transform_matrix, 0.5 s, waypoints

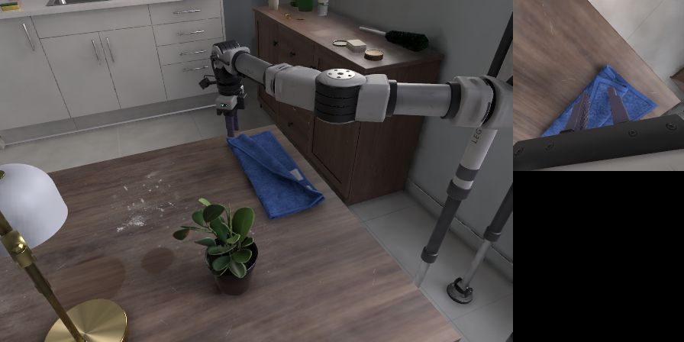R 684 -509 815, 0 0 -100, -58 -82 0, 30. Camera 914 356 1321, -26 -76 -60, -94 35 -3
matrix: 0.816 -0.578 -0.001 0.684 -0.578 -0.816 0.002 -0.509 -0.002 -0.001 -1.000 0.815; gripper: 0.030

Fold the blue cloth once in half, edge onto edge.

matrix: 0.816 -0.579 -0.004 0.681 -0.579 -0.816 0.004 -0.506 -0.005 -0.001 -1.000 0.835
